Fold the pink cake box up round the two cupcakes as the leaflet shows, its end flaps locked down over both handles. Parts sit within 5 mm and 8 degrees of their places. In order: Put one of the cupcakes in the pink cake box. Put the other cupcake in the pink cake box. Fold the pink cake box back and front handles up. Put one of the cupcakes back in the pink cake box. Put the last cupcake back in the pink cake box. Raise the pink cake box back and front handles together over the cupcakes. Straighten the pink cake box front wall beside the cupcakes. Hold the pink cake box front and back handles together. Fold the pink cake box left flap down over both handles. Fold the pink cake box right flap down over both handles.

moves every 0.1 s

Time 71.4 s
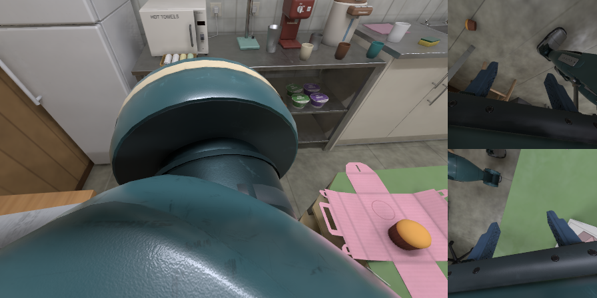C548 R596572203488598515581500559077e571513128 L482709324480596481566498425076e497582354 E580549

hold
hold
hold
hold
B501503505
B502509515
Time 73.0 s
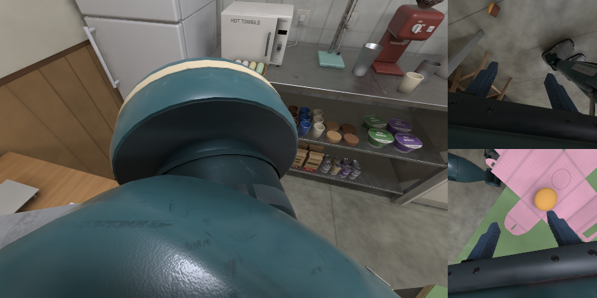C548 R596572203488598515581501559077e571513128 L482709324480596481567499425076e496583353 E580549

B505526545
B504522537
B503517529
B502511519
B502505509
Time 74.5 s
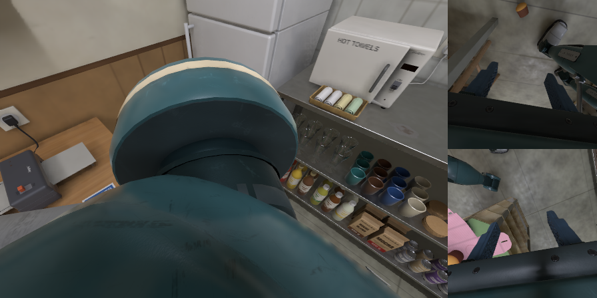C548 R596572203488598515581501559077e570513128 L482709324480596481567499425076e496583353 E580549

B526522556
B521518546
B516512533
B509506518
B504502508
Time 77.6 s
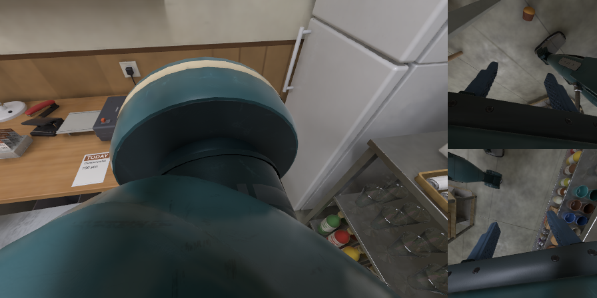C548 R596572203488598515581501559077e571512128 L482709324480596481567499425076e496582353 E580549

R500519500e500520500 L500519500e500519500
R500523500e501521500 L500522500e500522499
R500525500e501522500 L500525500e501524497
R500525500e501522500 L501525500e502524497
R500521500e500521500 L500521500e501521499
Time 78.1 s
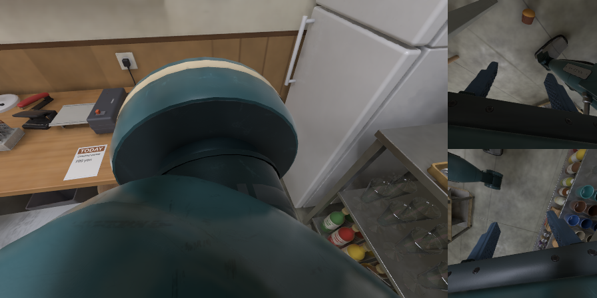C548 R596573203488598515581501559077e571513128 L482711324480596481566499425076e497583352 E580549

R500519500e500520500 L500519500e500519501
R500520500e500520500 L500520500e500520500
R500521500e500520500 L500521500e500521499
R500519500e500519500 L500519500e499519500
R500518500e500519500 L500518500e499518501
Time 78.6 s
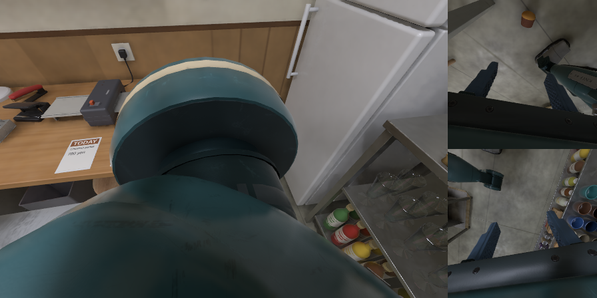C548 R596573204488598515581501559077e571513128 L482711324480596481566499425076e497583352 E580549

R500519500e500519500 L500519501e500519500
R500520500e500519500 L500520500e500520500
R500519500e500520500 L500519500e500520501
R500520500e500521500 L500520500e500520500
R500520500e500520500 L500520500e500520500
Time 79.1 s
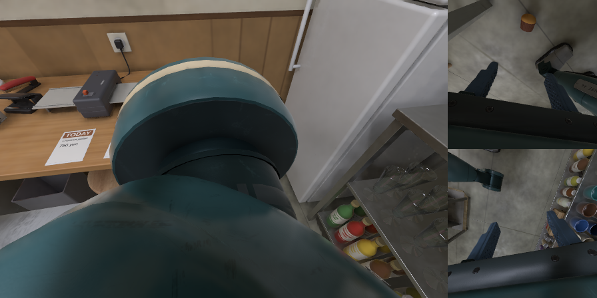C548 R596573203488598515581501559077e571513128 L482711324480596481566499425076e497583352 E580549

R500520500e500520500 L500520499e500520500
R500519500e500520500 L500519500e500519501
R500521500e500520500 L500521501e500521500
R500521500e500521500 L500521501e500521500
R500520500e500520500 L500520500e500520500
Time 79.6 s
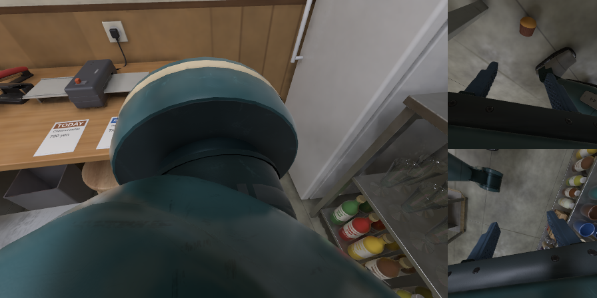C548 R596573204488598515581501559077e571513128 L482711324480596481566499425076e497583352 E580549

R500519500e500520500 L500519500e500519500
R500519500e500519500 L500519500e500519500
R500519500e500519500 L500519500e500519500
R500519500e500519500 L500519500e500519500
R500519500e500519500 L500519500e499519500
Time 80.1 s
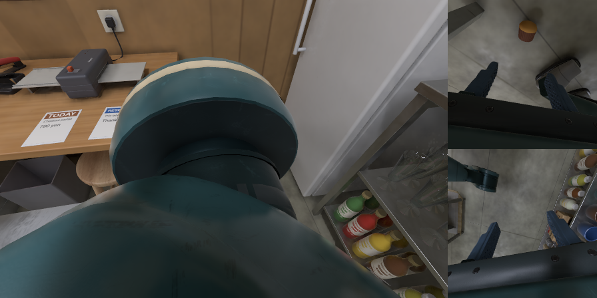C548 R596573204488598515581501559077e571513128 L482711324480596481566499425076e497583352 E580549

R500519500e500519500 L500519500e499519501
R500520500e500520500 L500520500e500520500
R500521500e500521500 L500521500e501521499
R500520500e500520500 L500520500e500520500
R500519500e500519500 L500519500e499519501
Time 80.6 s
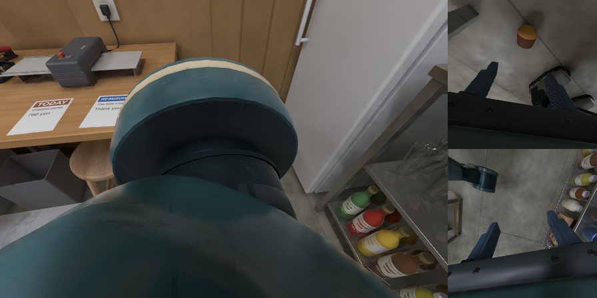C548 R596573204488598515581501559077e571513128 L482711324480596481567499425076e497583352 E580549

R500519500e500520500 L500519500e500519501
R500521500e500521500 L500521500e500521500
R500522500e500521500 L500521500e500521500
R500521500e500521500 L500521500e500521500
R500520500e500521500 L500521500e500521500
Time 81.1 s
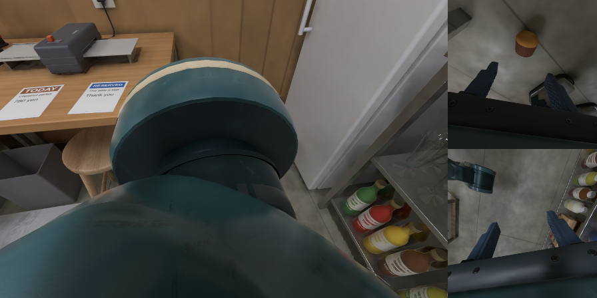C548 R596573204488598515581500559077e571513128 L482711324480596481566499425076e497583352 E580549

R500521500e500521500 L500521500e500521500
R500521500e500521500 L500521500e500521500
R500520500e500520500 L500520500e500520500
R500519500e500519500 L500519500e499519501
R500516500e499518500 L500516500e498517503
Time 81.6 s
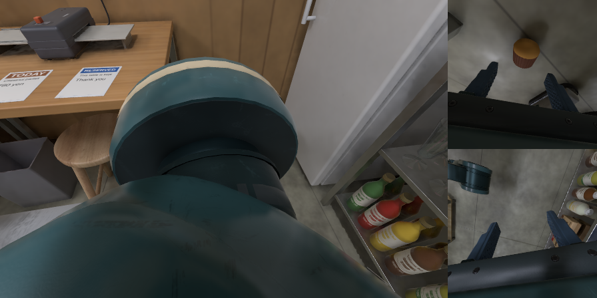C548 R596573204488598515581501559077e571513128 L482710324480596481566499425076e497583352 E580549

R500513500e499517500 L500513500e498514504
R500509500e500512500 L501509500e499510502
R500506500e500507500 L501506500e500506500
R500504500 L499504500
L499502500
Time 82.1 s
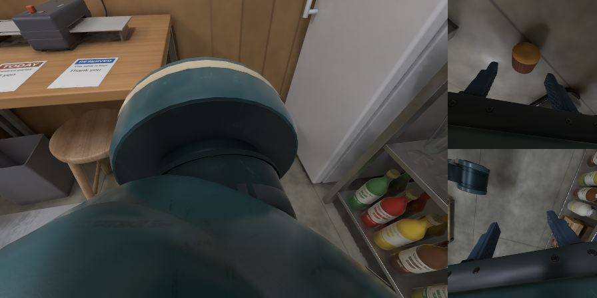C548 R596572204488598515581501559077e571514128 L482709324480596481567499425076e496583353 E580549

hold
hold
hold
L501508499498500502500
L501515498497499503500
L502515497497499502500
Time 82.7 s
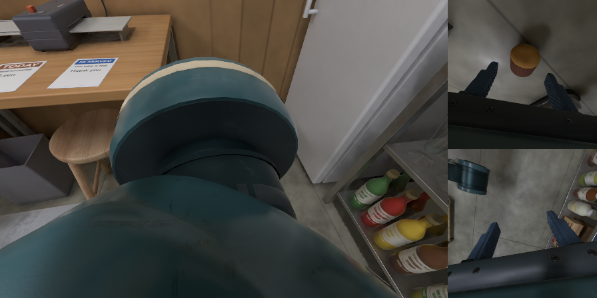C548 R596572204488598515581501559077e571514128 L482713323478595478567498426076e502586350 E580549

L502511500498500502500
L507510504e533511481
L507510505e521510484
L500510500498500502500e510511485
L500513498498500502500e503513484
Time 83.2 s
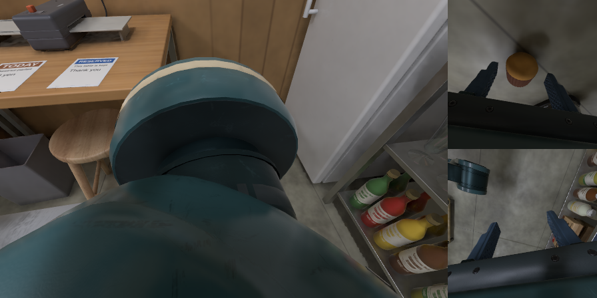C548 R596571204488598515581501559077e571514128 L484719324476594475567497426076e515592341 E580549

L498514497e497514484
L496515497500499501500e494514484
L496514497e492513485
L496513497e491512485
L497510497e493509488
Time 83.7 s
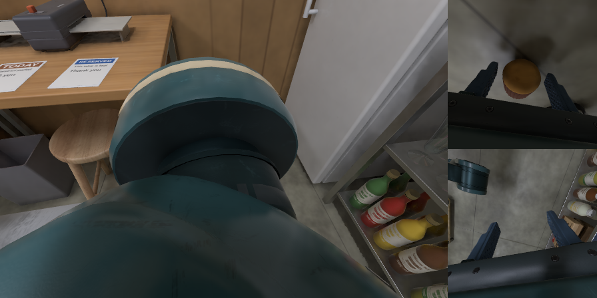C548 R596572204488598515581500559077e571514128 L482726322475593474568498426076e512600333 E580549

L498505499e496505494
Le499501499
L500500500
L500500500500500500477
hold
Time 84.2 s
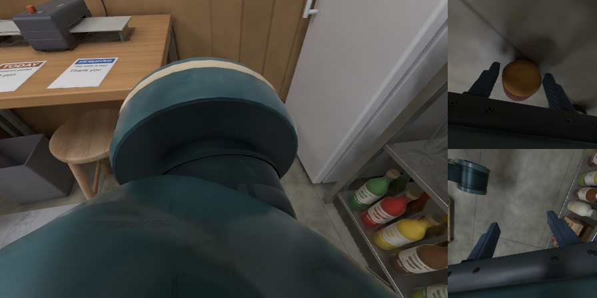C548 R596572204488598515581501559077e571514128 L482727322475593474568498426066e511601331 E580549

hold
hold
hold
hold
L500496500
L500488500
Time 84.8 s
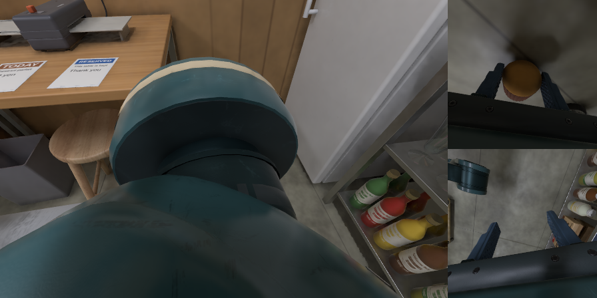C548 R596572204488598515581501559077e571514128 L482726322475593475567498426058e512600332 E580549

L502481501
L502476501
L502475501
L501477501
L501484500
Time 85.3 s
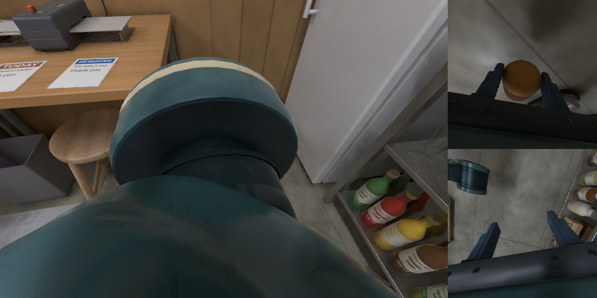C548 R596572204488598515581501559077e571514128 L483713322475593475568498426058e514589345 E580549

L501492500
hold
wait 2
R500499500
R500497500 L500497500
R500494500e500493500 L500494500e501494499
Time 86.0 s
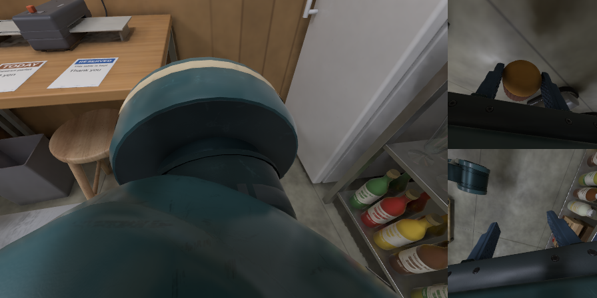C548 R596571204488598515581501559077e571513128 L483712322475593474568498426058e515587347 E580549

R500491500e500489500 L500491500e501491498
R500488500e500487500 L500488499e501488498
R500486500e500485500 L500485500e500485500
R500482500e500482500 L500481501e500481500
R500479500e500479500 L500479500e500479500
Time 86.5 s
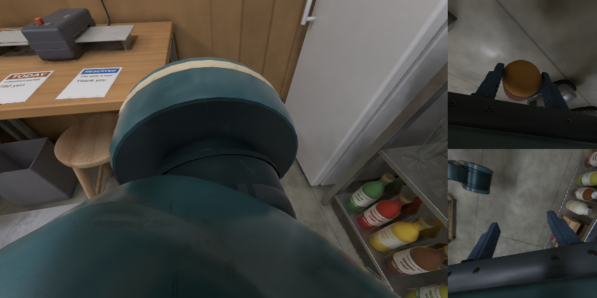C548 R596571204488598515581500559077e571513128 L483712322475593474568498426058e515587347 E580549

R500476500e500478500 L500477500e500477502
R500474500e499478500 L500474500e499475505
R500477500e500479500 L500477500e500477503
R500479500e500480500 L500479500e500479501
R500480500e500480500 L500480500e501480500
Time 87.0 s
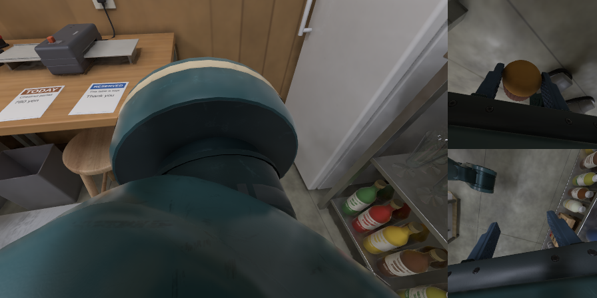C548 R597570204488598515581500559077e570513128 L483711322475593474567498426058e514586348 E580549

R500480500e500480500 L500480500e500480500
R500480500e500480500 L500480500e500480500
R500481500e500480500 L500481500e501481499
R500481500e500480500 L500480500e501480500
R500481500e500481500 L500480500e500480500
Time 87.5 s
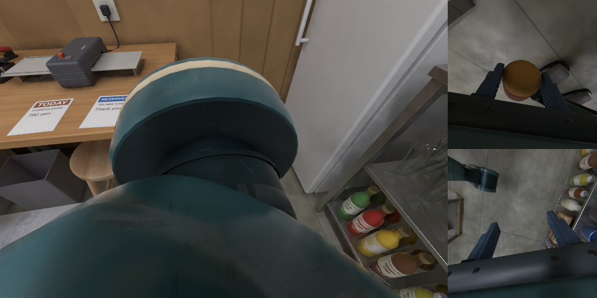C548 R597570204488598515581501559077e570513128 L483710322475593474567498426058e515586348 E580549

R500481500e500481500 L500481500e500481499
R500480500e500480500 L500480500e500480500
R500480500e500480500 L500479500e500480500
R500480500e500480500 L500480500e500480499
R500479500e500479500 L500479500e500479500
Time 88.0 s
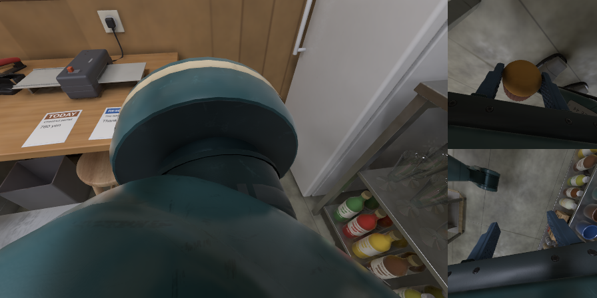C548 R597570204488598515581501559077e571513128 L483711322475593474568498426058e515586348 E580549

R499480500e500479500 L499479500e500480500
R500479500e500479500 L500479500e500479500
R500479500e500479500 L500479500e501479500
R500480500e500480500 L500480500e501480499
R500479500e500479500 L500479500e500479500
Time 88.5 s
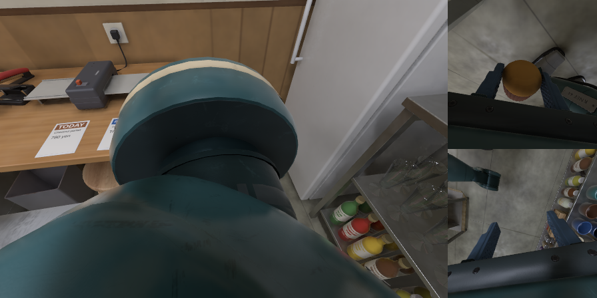C548 R596570204488598515581501559077e571513128 L483711322475593474567498426058e515586348 E580549

R500479500e500479500 L500479500e500479500
R500479500e500479500 L500479500e500479501
R500480500e500480500 L500479500e500480500
R500479500e500479500 L500479500e500479500
R500480500e500479500 L500480500e501480499
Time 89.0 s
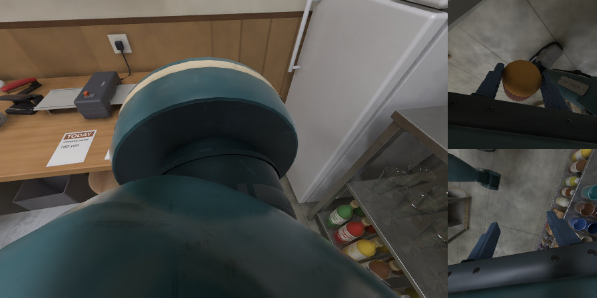C548 R596570204488598515581501559077e570513128 L483711322475593475568498426058e514586348 E580549

R500480500e500479500 L500480500e501480499
R500480500e500479500 L500479500e501479500
R500479500e500479500 L500479500e500479500
R500478500e500479500 L500479500e500479500
R500479500e500479500 L500479500e500479500
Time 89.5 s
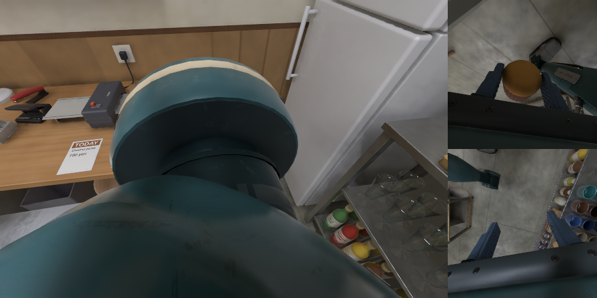C548 R596570204488598515581501559077e570513128 L483711322475593474568498426058e514586348 E580549

R500480500e500480500 L500479500e501479500
R500480500e500480500 L500480500e501480500
R500479500e500480500 L500480500e500480500
R500480500e500480500 L500480500e500480500
R500480500e500480500 L500480500e500480500
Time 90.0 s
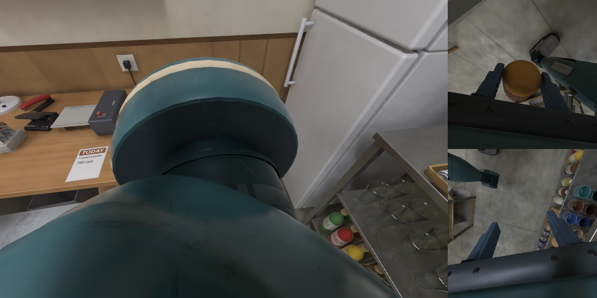C548 R596570204488598515581501559077e571513128 L483711322475593474568498426058e515586348 E580549

R500480500e500480500 L500480500e500480500
R500482500e500480500 L500481500e501481499
R500485500e500481500 L500484500e501484496
R500488500e501484500 L500488500e501487495
R500491500e500489500 L500491500e501491497
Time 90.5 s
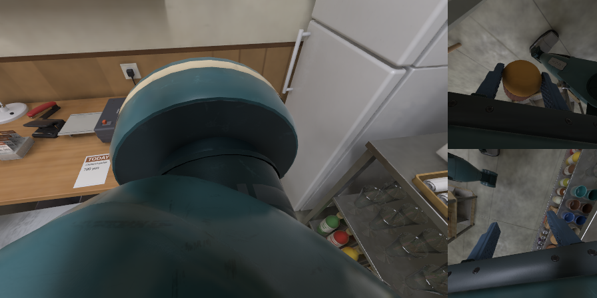C548 R596571204488598515581501559077e571513128 L483712322475593474568498426058e515587346 E580549

R500494500e500494500 L499494500e501494500
hold
L500498500
hold
hold
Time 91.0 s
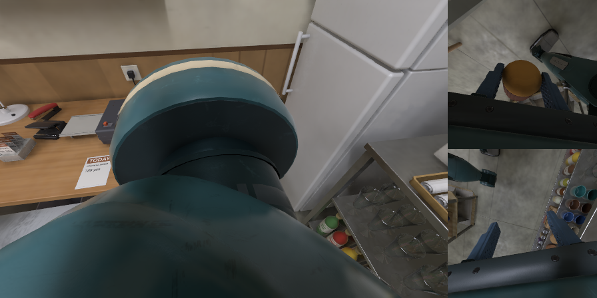C548 R596572204488598515581501559077e571513128 L483712322475593474568498426058e515587346 E580549

hold
B499500497
B495501488
B490502475
R499499499 B484503462
B479504451
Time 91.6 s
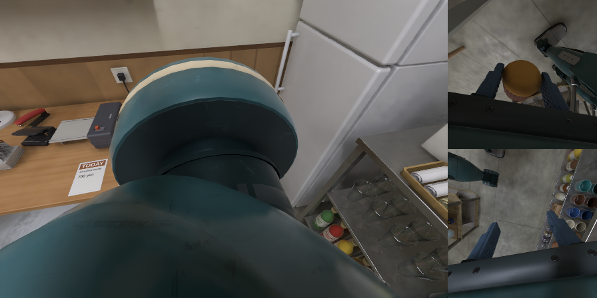C548 R596572203488598515581501559077e570513128 L483712322475593474568498426058e515587346 E580549

B476506441
B473507433
B471507428
B471507427
B472507428
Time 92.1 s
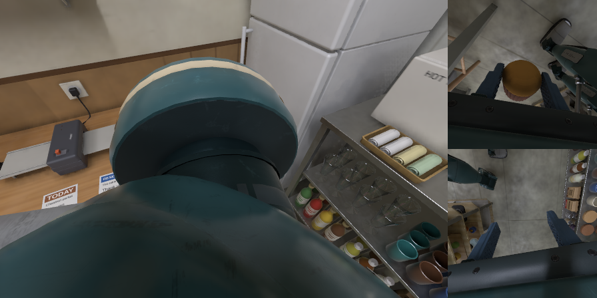C548 R596571203488598515581500559077e571513128 L483712323475593475568498426058e515587347 E580549

B473506432
B475505438
B479505447
B483504458
B488503470
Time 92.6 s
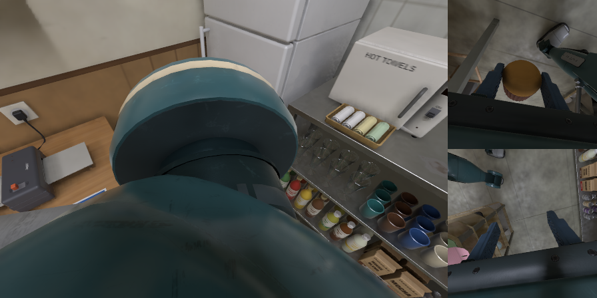C548 R596571203489598515581500559077e571513128 L483712322475593474568498426058e515587346 E580549

B493501483
B497500492
B497497489
B494494476
B490491462
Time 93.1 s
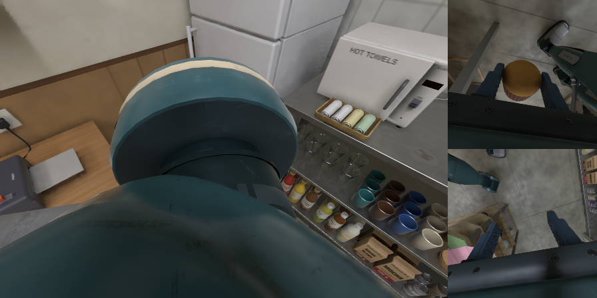C548 R596571203488598515581501559077e570513127 L483712322475593474568498426058e514587346 E580549

B486489450
B482487441
B480486433
B479485428
B479484427
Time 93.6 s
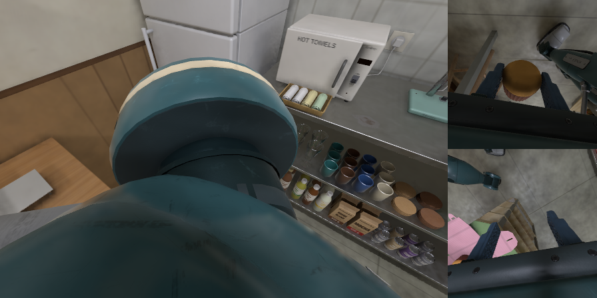C548 R596571203488598515581500559077e571513128 L483712322475593474568498426058e515587347 E580549

B479484428
B480485430
B481487435
B484488444
B487490455
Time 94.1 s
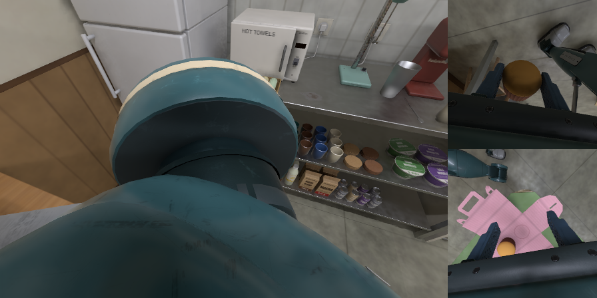C548 R596571203489598515581500559077e571513128 L483712322475593475568498426058e515587347 E580549

B491493466
B494496479
B498498491
B500497491
B501493480
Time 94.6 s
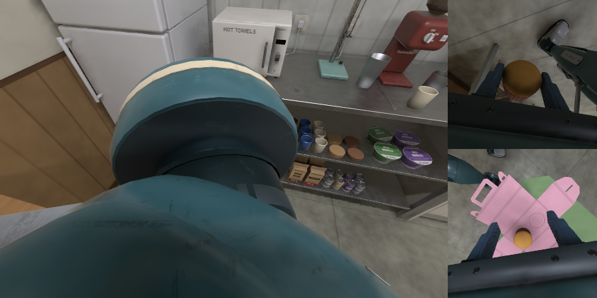C548 R596571203488598515581500559077e571513127 L483712322475593474568498426058e515587346 E580549

B500487466
B499483454
B499480443
B499477435
B499475430
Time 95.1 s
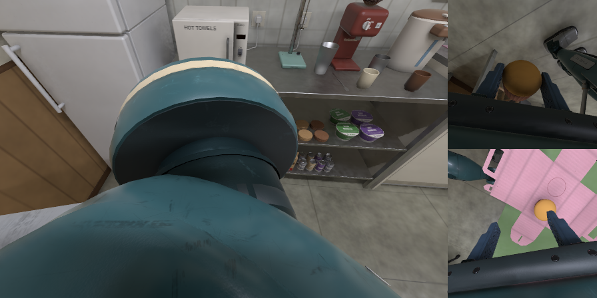C548 R596571203488598515581501559077e571513128 L483712322475593474568498426058e515587346 E580549

B499474428
B499475428
B499476430
B499477435
B499480444
